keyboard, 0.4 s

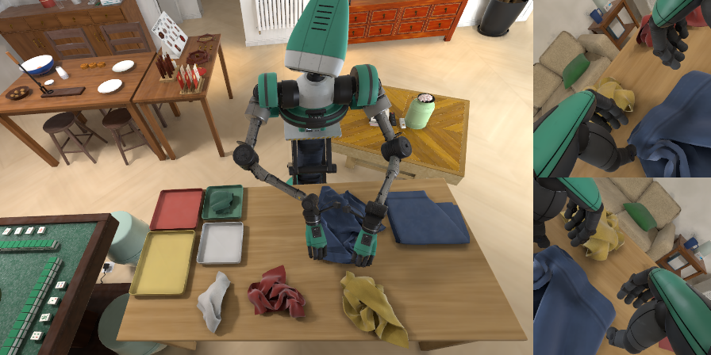R 120 1041 419, 0 100 -6, 15 -6 -99, 44, tips 14 17 124, 21 76 125, 4 76 126, -12 77 122, -27 79 109. L 265 1046 387, -2 100 -5, 41 6 91, 32, tips 15 -24 124, 21 -70 126, 4 -72 125, -13 -72 121, -28 -74 109. Base. Camera 1108, -7 79 61, 100 9 0

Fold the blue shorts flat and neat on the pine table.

R> d3 f22 s1 i1 q4 L> a3 f21 w2 i1 e4 z2
